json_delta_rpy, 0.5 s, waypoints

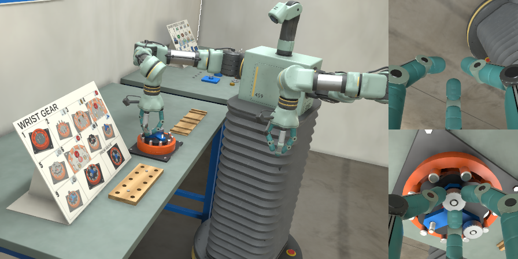R 471 -311 74, 0 0 -100, -96 -29 0, 18, tips 0 -17 146, 17 8 146, -13 10 146. L 409 166 141, 0 0 -100, -16 -99 0, 21, tips 0 18 146, 16 -9 147, -16 -9 147. Base. Camera 1569 496 676, -80 -45 -39, -52 84 11

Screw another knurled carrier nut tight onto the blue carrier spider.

{"right": {"position": {"x": 0.6, "y": -1.7, "z": 1.0}, "rotation": {"roll": 0.2, "pitch": -0.1, "yaw": -17.0}, "grip": 0.03, "thumb": {"thumb_x": 0.0, "thumb_y": 25.0, "thumb_z": -14.6}, "index": {"index_x": -29.0, "index_y": -16.1, "index_z": -20.6}, "middle": {"middle_x": 23.8, "middle_y": -20.5, "middle_z": -20.1}}, "left": {"position": {"x": -0.2, "y": 0.0, "z": 0.1}, "thumb": {"thumb_x": 0.0, "thumb_y": -0.4, "thumb_z": -0.1}, "index": {"index_x": 0.0, "index_y": 0.0, "index_z": -0.5}, "middle": {"middle_x": -0.5, "middle_y": -0.4, "middle_z": -0.2}}, "base": {"forward": 0.0, "left": -0.1, "turn_left": 0.0}}
